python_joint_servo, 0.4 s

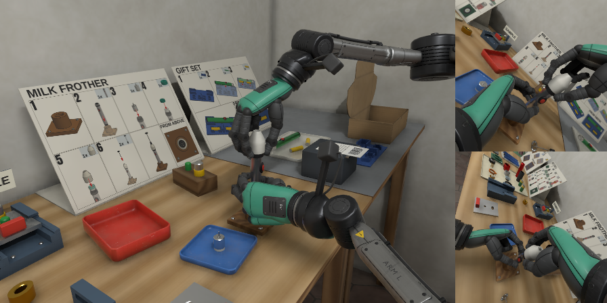R joints 79 32 -73 98 69 -59 10, 528 32 158, 4 5 -100, 58 82 6, 22, tips 15 27 124, 24 64 125, 6 66 125, -10 40 63, -21 39 57. L joints 6 23 -35 112 -44 -30 146, 528 34 93, 63 -76 -17, -77 -64 0, 15, tips 16 -32 124, 25 -61 125, 7 -62 125, -10 -43 55, -22 -42 51. Torso joints 239. Base. Camera 196 570 383, 56 -75 -34, -81 -59 -2
right.servo_j([1.386, 0.550, -1.280, 1.715, 1.204, -1.027, 0.174])
right.gripper.move(0.022)
right.move_thumb(0.015, 0.027, 0.124)
right.move_index(0.024, 0.064, 0.125)
right.move_middle(0.006, 0.066, 0.125)
right.move_ring(-0.010, 0.040, 0.063)
right.move_little(-0.021, 0.039, 0.057)
left.servo_j([0.100, 0.397, -0.604, 1.956, -0.770, -0.529, 2.549])
left.gripper.move(0.015)
left.move_thumb(0.016, -0.032, 0.124)
left.move_index(0.025, -0.061, 0.125)
left.move_middle(0.007, -0.062, 0.125)
left.move_ring(-0.010, -0.043, 0.055)
left.move_little(-0.022, -0.042, 0.051)
torso.move(0.239)
base.move(0.000, 0.000, 0.000)

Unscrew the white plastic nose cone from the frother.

right.servo_j([1.387, 0.550, -1.279, 1.716, 1.204, -1.028, 0.174])
right.gripper.move(0.004)
right.move_thumb(0.019, 0.064, 0.108)
right.move_index(0.021, 0.043, 0.118)
right.move_middle(0.005, 0.044, 0.116)
right.move_ring(-0.010, 0.040, 0.059)
right.move_little(-0.021, 0.039, 0.055)
left.servo_j([0.099, 0.396, -0.604, 1.954, -0.773, -0.528, 2.550])
left.gripper.move(0.001)
left.move_thumb(0.020, -0.073, 0.103)
left.move_index(0.020, -0.039, 0.116)
left.move_middle(0.005, -0.042, 0.114)
left.move_ring(-0.010, -0.044, 0.055)
